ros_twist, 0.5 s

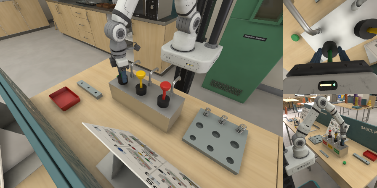R 554 -95 161, 0 0 -100, 45 89 0, 53. Base. Camera 903 322 556, -55 -46 -70, -63 78 -2

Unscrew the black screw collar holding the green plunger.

twist: {linear: {x: 0.002, y: 0.000, z: -0.010}, angular: {x: 0.01, y: 0.00, z: 0.00}}
gripper: {position: 0.066}
cmd_vel: {linear: {x: 0.000, y: 0.000}, angular: {z: 0.000}}
